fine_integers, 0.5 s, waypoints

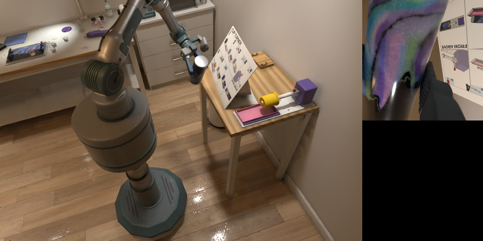R 532 165 1050, 27 -88 -40, 96 28 1, 75. Base. Camera 124 -820 1843, 15 64 -75, 94 -34 -10
53243,16537,104977,12467,16566,-8048,7524,0,0,0

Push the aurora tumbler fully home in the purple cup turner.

50255,7637,104294,19184,15688,-8582,6546,-1,0,0
